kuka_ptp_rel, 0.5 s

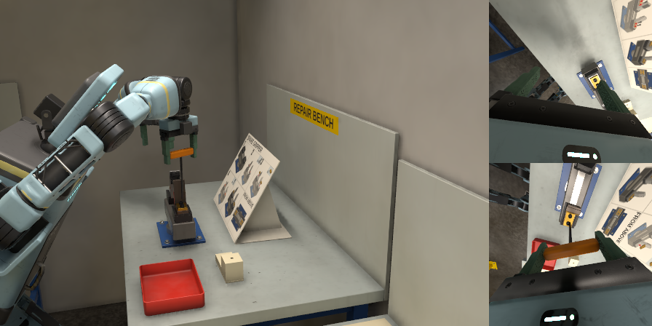R joints 162 -7 -105 59 -45 96 113, 478 78 1152, 0 1 -100, 77 64 0, 89. L joints 165 70 -98 112 -62 115 -78, 383 372 1126, 0 0 -100, 82 -57 0, 110. Torso joints 364. Base. Camera 560 -1385 1546, 7 96 -28, 100 -8 -2

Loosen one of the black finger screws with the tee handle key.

R: PTP_REL {A1 -0.35, A2 -1.14, A3 0.03, A4 0.41, A5 0.05, A6 -1.10, A7 1.16}
R: GRIP(79.4)
L: PTP_REL {A1 -0.04, A2 -0.07, A3 -0.02, A4 -0.06, A5 -0.02, A6 -0.03, A7 -0.01}
